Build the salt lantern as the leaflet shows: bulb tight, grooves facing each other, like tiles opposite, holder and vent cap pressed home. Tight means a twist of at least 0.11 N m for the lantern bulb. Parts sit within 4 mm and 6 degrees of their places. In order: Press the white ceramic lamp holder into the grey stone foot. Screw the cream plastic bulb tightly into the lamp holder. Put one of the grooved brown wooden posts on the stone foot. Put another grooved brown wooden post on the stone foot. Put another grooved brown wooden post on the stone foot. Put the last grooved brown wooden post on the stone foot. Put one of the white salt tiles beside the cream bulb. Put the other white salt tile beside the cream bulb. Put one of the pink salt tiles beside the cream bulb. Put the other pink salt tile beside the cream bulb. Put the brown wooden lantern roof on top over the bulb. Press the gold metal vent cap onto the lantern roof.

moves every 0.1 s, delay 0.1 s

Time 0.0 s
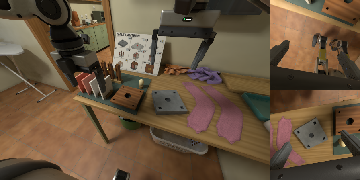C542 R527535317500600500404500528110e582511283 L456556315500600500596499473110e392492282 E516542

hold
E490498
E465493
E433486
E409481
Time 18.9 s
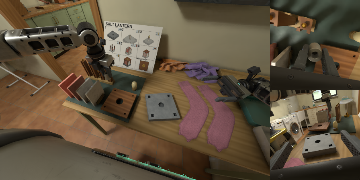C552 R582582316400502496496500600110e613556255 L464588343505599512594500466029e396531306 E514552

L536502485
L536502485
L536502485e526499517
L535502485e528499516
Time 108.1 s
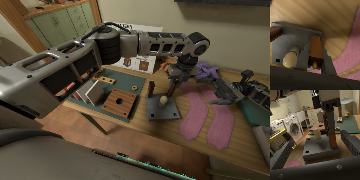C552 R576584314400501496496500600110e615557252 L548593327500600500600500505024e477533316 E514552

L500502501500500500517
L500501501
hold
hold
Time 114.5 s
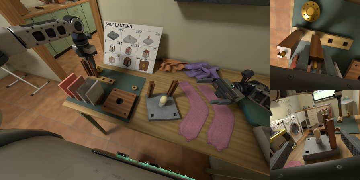C552 R576584314400501496496500600110e615557252 L432590368500600499594500465024e396532306 E514552

L501484500
L503482499
L507482497
L517486492499502500500
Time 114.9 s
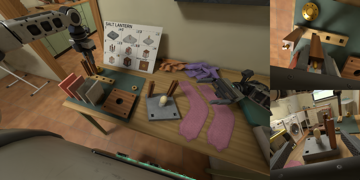C552 R576584314400501496496500600110e615557252 L433581367500600500594500466024e396529306 E514552

L528492487499505500500
L536496483500506500500e506497505
L540498481500506500500e508496506
L541500479500506500500e510499508
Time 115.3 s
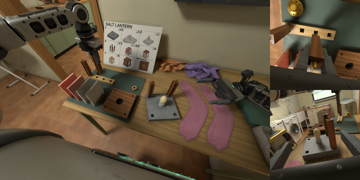C552 R576584314400501496496500600110e615557252 L448579360500600499591500458024e399528308 E514552

L540502478500507499500e511500508
L537501476500508499500
L534500474500510500500
L533500471499512500500
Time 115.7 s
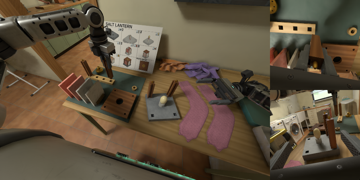C552 R576584314400501496496500600110e615557252 L464579349500600500585500447024e403528312 E514552

L533501469499514500500
L532500468500514500500
L531499468500514500500e514496508
L530499468499514500500
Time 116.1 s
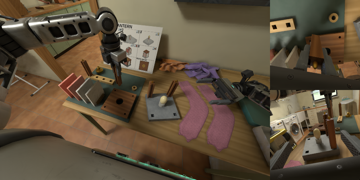C552 R576584314400501496496500600110e615557252 L479579335500600500571500430024e410528315 E514552

L529499467499514500500
L529499467500514499500
L529500468500514499500
L530500467499514500500
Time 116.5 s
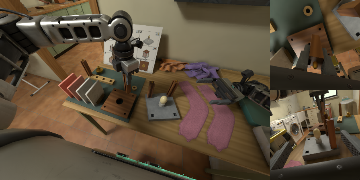C552 R576584314400501496496500600110e615557252 L492579321500600500554500416024e420527320 E514552

L531501467499514500500
L531502471500514500500
L532502476500513500500e537496506
L536500480500512500500
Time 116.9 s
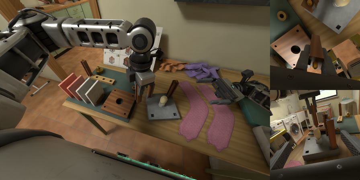C552 R576583314400501496496500600110e615557251 L505579308499600499536500407024e436526323 E514552

L540499482500512499500
L541500483500512499500
L540502483500511500500
L538503486500510500500
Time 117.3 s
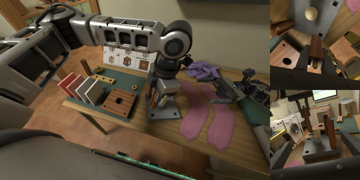C552 R576583314400501496496500600110e615556251 L521579301499600499520500402024e450525323 E514552

L535504490500509499500
L533503495500506499500
L532503499500504499500
L530504502500503500500
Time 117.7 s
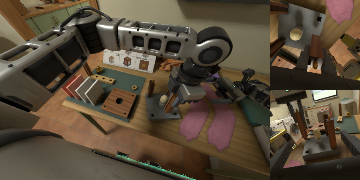C552 R576583314400501496496500600110e615556251 L538580297499600499508499400024e470527319 E514552

L528505503500503500500
L522507502
L514509502
L507509502
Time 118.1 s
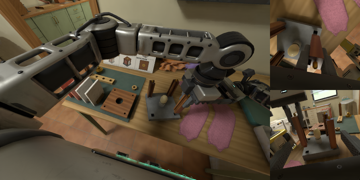C552 R576583314400501496496500600110e615556251 L547583298499600499505499400024e477528316 E514552

L502509501e501500500
L500507501e500499500
L500504501
L500502500
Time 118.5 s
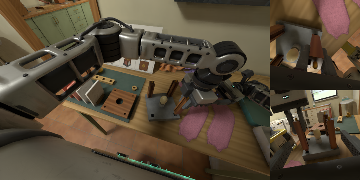C552 R576584314400501496496500600110e615557252 L549588299499600499505499400024e479530315 E514552

hold
L500500500
hold
L500500500
L500500499500501500500
hold
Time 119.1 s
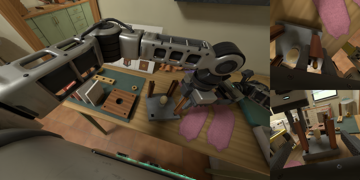C552 R576584314400501496496500600110e615557252 L549588298499600499505499400024e479530315 E514552

L500502499500501499500
L500503498
hold
L500501500
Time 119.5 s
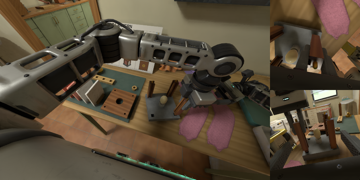C552 R576584314400501496496500600110e615557252 L549589298500600499504499400024e479531315 E514552

hold
L500500500
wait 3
L500500500
L500501500
L500502500
